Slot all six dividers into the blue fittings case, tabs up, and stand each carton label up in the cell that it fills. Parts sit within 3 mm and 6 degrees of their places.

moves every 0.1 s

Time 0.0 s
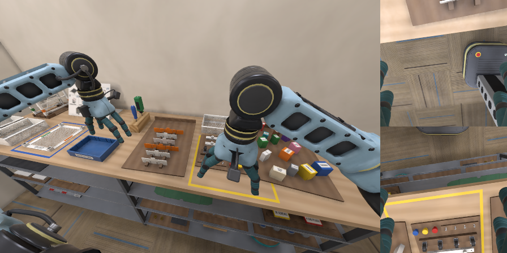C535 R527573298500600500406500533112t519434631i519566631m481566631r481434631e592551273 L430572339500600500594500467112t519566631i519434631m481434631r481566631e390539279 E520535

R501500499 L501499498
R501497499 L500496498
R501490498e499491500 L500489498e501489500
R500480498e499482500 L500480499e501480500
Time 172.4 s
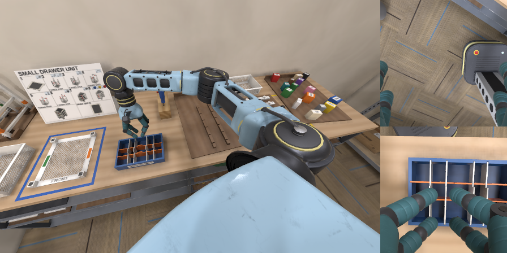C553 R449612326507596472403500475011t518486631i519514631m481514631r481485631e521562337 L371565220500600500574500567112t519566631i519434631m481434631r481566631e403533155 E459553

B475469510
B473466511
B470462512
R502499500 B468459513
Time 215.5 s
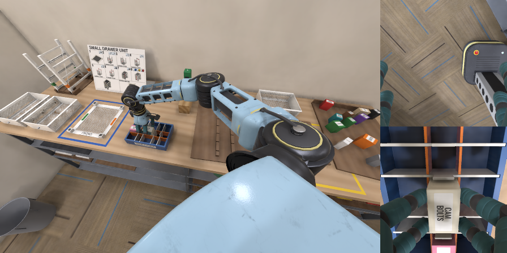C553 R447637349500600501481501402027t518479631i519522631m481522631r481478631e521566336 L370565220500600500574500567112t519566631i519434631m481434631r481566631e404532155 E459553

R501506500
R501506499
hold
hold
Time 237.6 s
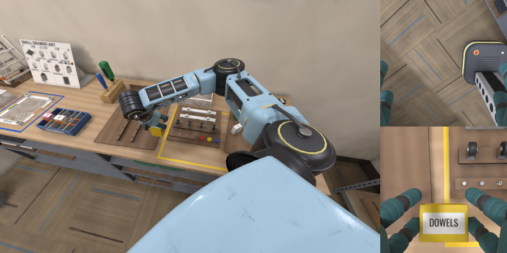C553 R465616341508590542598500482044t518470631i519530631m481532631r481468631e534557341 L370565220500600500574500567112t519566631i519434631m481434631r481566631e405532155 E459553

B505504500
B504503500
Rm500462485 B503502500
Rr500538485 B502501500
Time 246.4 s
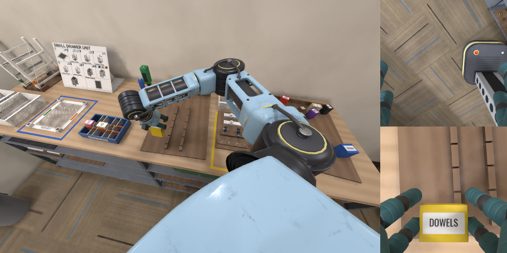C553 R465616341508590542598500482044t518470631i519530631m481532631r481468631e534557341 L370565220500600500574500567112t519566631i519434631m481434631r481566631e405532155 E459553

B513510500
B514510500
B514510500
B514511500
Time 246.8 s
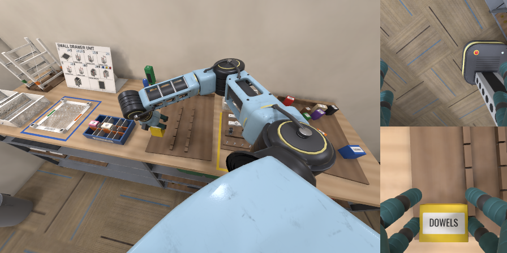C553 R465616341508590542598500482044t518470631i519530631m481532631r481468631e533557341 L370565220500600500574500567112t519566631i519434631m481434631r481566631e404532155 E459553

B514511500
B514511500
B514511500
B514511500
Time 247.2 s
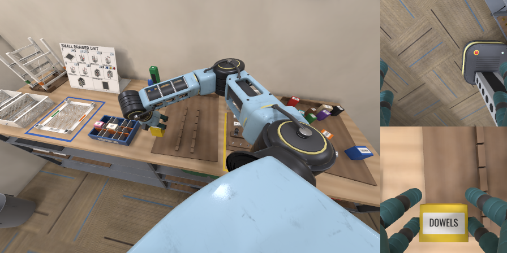C553 R465616341508590542598500482044t518470631i519530631m481532631r481468631e533557341 L370565220500600500574500567112t519566631i519434631m481434631r481566631e404532155 E459553

B514511500
B514511500
B514511500
B514511500
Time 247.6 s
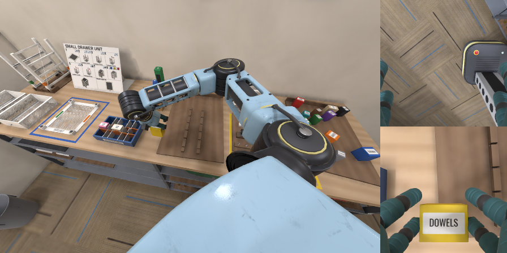C553 R465616341508590542598500482044t518470631i519530631m481532631r481468631e534557341 L370565220500600500574500567112t519566631i519434631m481434631r481566631e405532155 E459553

B514510500
B514510500
B514511500
B514511500
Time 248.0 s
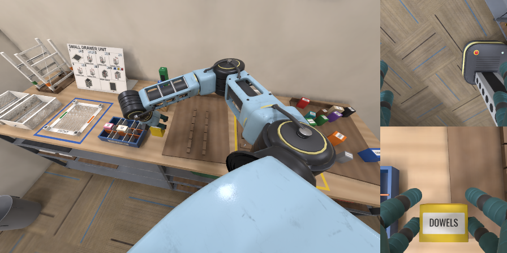C553 R465616341508590542598500482044t518470631i519530631m481532631r481468631e534557341 L370565220500600500574500567112t519566631i519434631m481434631r481566631e405532155 E459553

B513510500
B513510500
B513510500
B513509500
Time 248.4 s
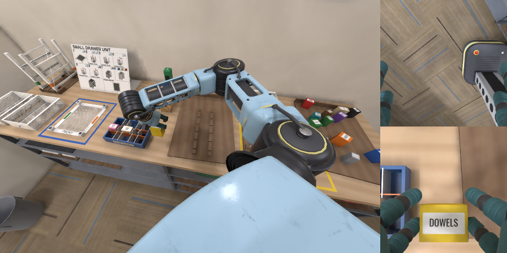C553 R465616341508590542598500482044t518470631i519530631m481532631r481468631e534557341 L370565220500600500574500567112t519566631i519434631m481434631r481566631e405532155 E459553

B512509500
B512509500
B511509500
B511509500
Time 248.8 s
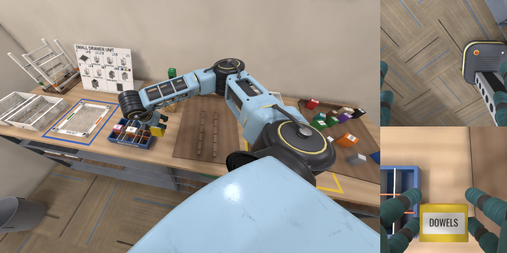C553 R465616341508590542598500482044t518470631i519530631m481532631r481468631e533557341 L370565220500600500574500567112t519566631i519434631m481434631r481566631e404532155 E459553

B511509500
B511508500
B510507500
B509507500
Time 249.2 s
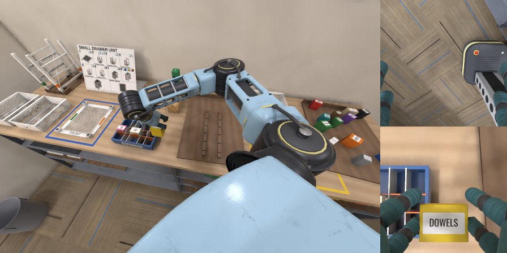C553 R465616341508590542598500482044t518470631i519530631m481532631r481468631e534557341 L370565220500600500574500567112t519566631i519434631m481434631r481566631e405532155 E459553

B509507500
B509507500
B508506500
B507506500
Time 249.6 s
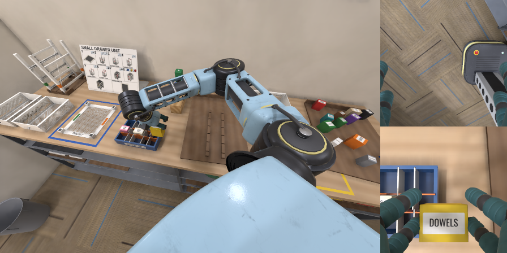C553 R465616341508590542598500482044t518470631i519530631m481532631r481468631e533557341 L370565220500600500574500567112t519566631i519434631m481434631r481566631e404532155 E459553

B507505500
B506505500
B506504500
B505504500
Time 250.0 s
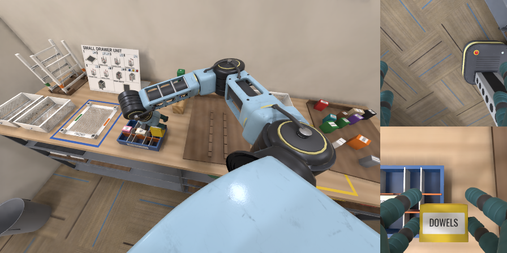C553 R465616341508590542598500482044t518470631i519530631m481532631r481468631e533557341 L370565220500600500574500567112t519566631i519434631m481434631r481566631e404532155 E459553

B505504501
B504503500
B503502500
B503502500
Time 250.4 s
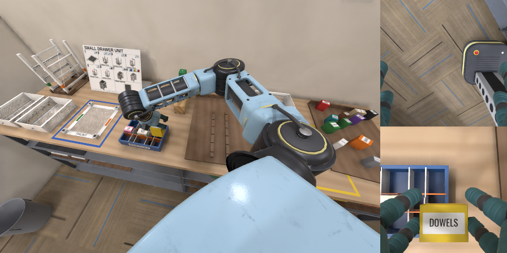C553 R465616341508590542598500482044t518470631i519530631m481532631r481468631e534557341 L370565220500600500574500567112t519566631i519434631m481434631r481566631e405532155 E459553

hold
B501501500
B501501500
hold
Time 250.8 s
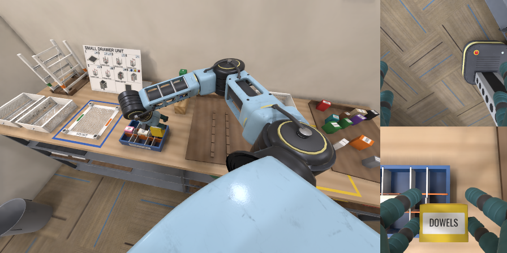C553 R465616341508590542598500482044t518470631i519530631m481532631r481468631e533557341 L370565220500600500574500567112t519566631i519434631m481434631r481566631e404532155 E459553

hold
hold
hold
R492499499
R481499498
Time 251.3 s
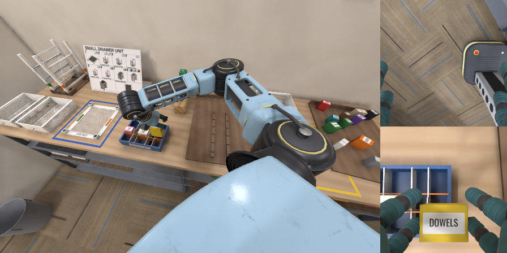C553 R463616341508590542598500482044t518470631i519530631m481532631r481468631e532557341 L370565220500600500574500567112t519566631i519434631m481434631r481566631e404532155 E459553

R463499497
R450500497
R444506496
R447513496
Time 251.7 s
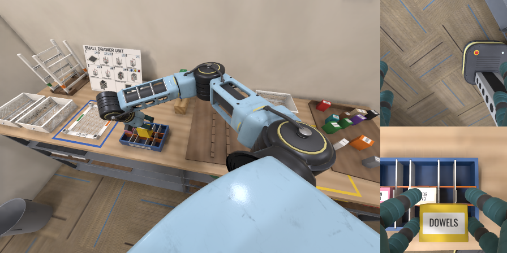C553 R447617340509591541598499481044t518470631i519530631m481532631r481468631e519558337 L370565220500600500574500567112t519566631i519434631m481434631r481566631e405532155 E459553

R462519497500500501500
R479520498
R493514499
R499507500
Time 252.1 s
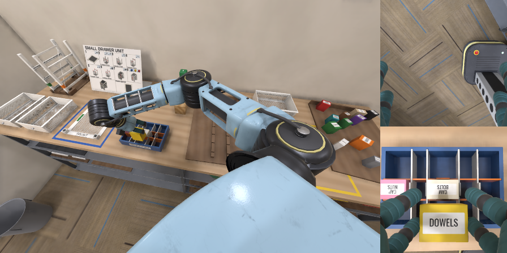C553 R439623340509591541598499481044t518470631i519530631m481532631r481468631e509561331 L371565220500600500574500567112t519566631i519434631m481434631r481566631e405532155 E459553

hold
hold
hold
hold
hold
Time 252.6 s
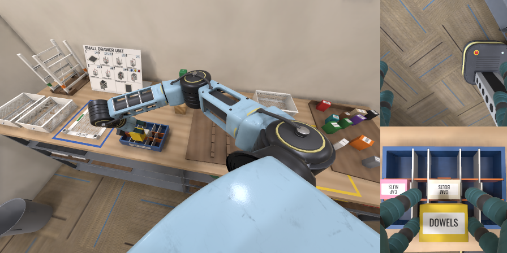C553 R439623340508591542598500481044t518470631i519530631m481532631r481468631e509561331 L371565220500600500574500567112t519566631i519434631m481434631r481566631e405532155 E459553

R502499499502500500500t500497500i500503500m500463486r500537486
R502499498504500500500
R502500497505500500500i500503500m500464486
R502503498r500536487
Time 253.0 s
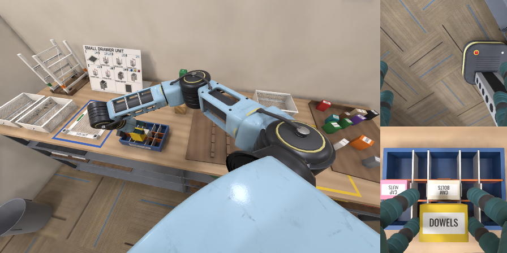C553 R439623339508589544598500481048t518468631i519532631m481532631r481468631e509561331 L371565220500600500574500567112t519566631i519434631m481434631r481566631e404532155 E459553

R502505499
R502506500
R501506500m500465487r500535487
R501506500
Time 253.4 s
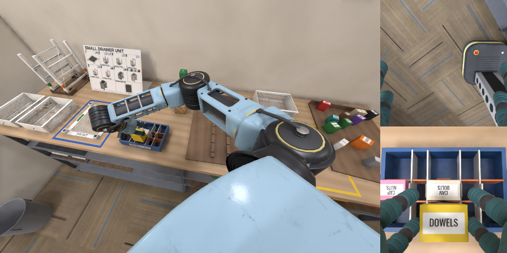C553 R439625339508588546598500481050t518467631i519533631m481532631r481468631e508562331 L371565220500600500574500567112t519566631i519434631m481434631r481566631e404532155 E459553

R501507499
R502507499m500466487r500534487
R502507500
R502506500
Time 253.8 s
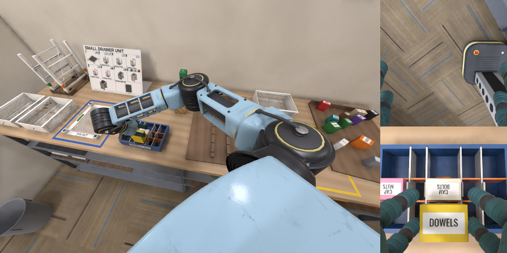C553 R439628339509588546598500481050t518467631i519533631m481532631r481468631e508563330 L371565220500600500574500567112t519566631i519434631m481434631r481566631e405532155 E459553

R501506500m500467488
R501506499r500533488
R501506499
R502506500
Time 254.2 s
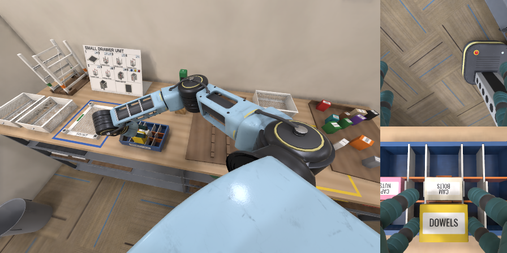C553 R439630339508588546598500481050t518467631i519533631m481532631r481468631e508564330 L371565220500600500574500567112t519566631i519434631m481434631r481566631e404532155 E459553

R502507500m500468488r500532488
R502507500
R501507500
R501506500m500469489
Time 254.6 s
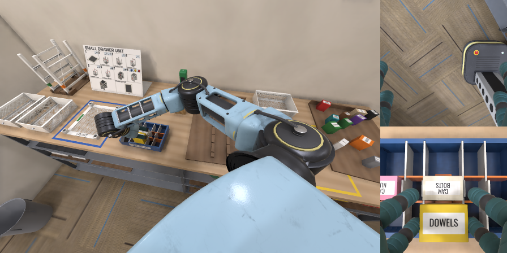C553 R439633339509588546598500481050t518467631i519533631m481532631r481468631e508566329 L371565220500600500574500567112t519566631i519434631m481434631r481566631e404532155 E459553

R501506500r500531489
R502506500
R502506500
R502506500m500470489r500530489
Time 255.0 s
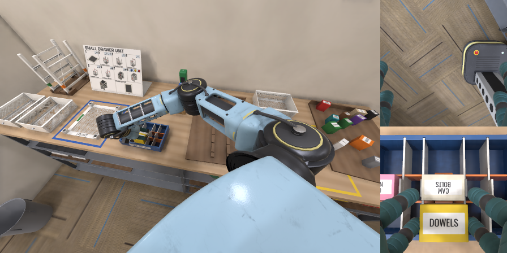C553 R439635339508588546598500481050t518467631i519533631m481532631r481468631e508567329 L371565220500600500574500567112t519566631i519434631m481434631r481566631e405532155 E459553

R501506500
R501507499r500530490
R501506499m500470490r500529490
hold
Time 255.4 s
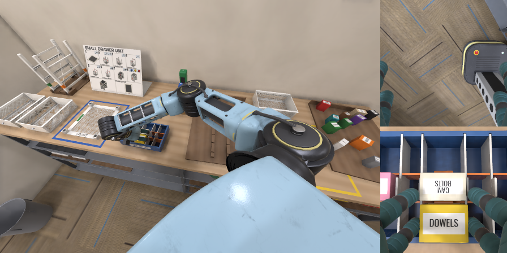C553 R439638339509588546598500481050t518467631i519533631m481532631r481468631e507568328 L371565220500600500574500567112t519566631i519434631m481434631r481566631e405532155 E459553

Rm500471491
Rr500529491
Rr500528491
hold
Rt500497500i500503500m500474492r500526492
Rt500489500i500511500m500483496r500517496
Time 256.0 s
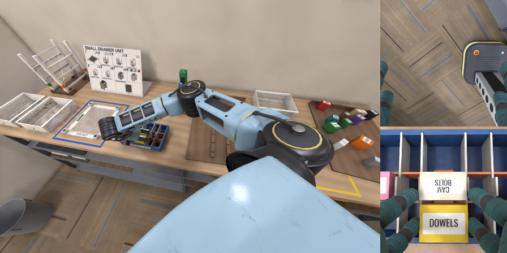C553 R439638339508588546598500481052t518466631i519534631m481532631r481468631e507568328 L371565220500600500574500567112t519566631i519434631m481434631r481566631e405532155 E459553

Rm500485497r500515497
Rm500487498r500513498
Rm500489498r500511498
Rm500491499r500508499
Rm500493499r500506499
Rm500495499r500504499
Rm500497500r500502500
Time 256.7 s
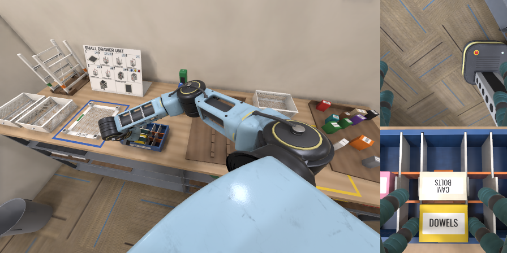C553 R439638339508588546598500481071t518456631i519544631m481533631r481467631e507568328 L371565220500600500574500567112t519566631i519434631m481434631r481566631e404532155 E459553

Rm500499500r500501500
Rm500501500r500499500
Rm500503500r500497500
Rm500505500r500495500
Rm500507500r500493500
Rm500508500r500493500
Rr500494500
